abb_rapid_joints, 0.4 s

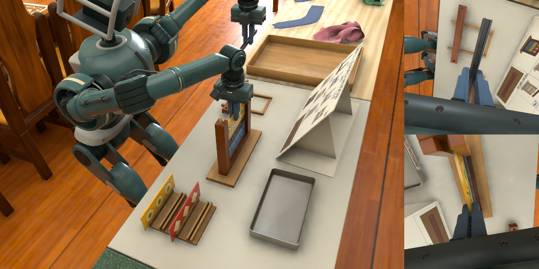R joints 118 12 -107 82 -62 84 -25, 468 -12 182, 1 -1 -100, -100 0 -1, 3. L joints 134 54 -105 99 -62 107 -44, 409 277 291, 0 0 -100, 100 0 0, 10. Torso joints 255. Base. Camera 802 -799 887, -37 64 -67, 90 43 -9
T_ROB_R: MoveAbsJ [118.4,11.9,-107.2,82.5,-61.6,84.1,-25.1], vmax, fine, tool0;
T_ROB_R: g_MoveTo 3.2;
T_ROB_L: MoveAbsJ [133.7,54.0,-104.9,98.9,-61.8,106.5,-44.2], vmax, fine, tool0;
T_ROB_L: g_MoveTo 10.0;
Set_torso [255.4];
Set_base [0.0,0.0,0.0];

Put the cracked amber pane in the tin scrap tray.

T_ROB_R: MoveAbsJ [123.3,10.7,-105.1,77.2,-57.2,90.1,-27.9], vmax, fine, tool0;
T_ROB_R: g_MoveTo 0.2;
T_ROB_L: MoveAbsJ [133.8,54.1,-104.9,99.0,-61.8,106.6,-44.2], vmax, fine, tool0;
T_ROB_L: g_MoveTo 0.4;
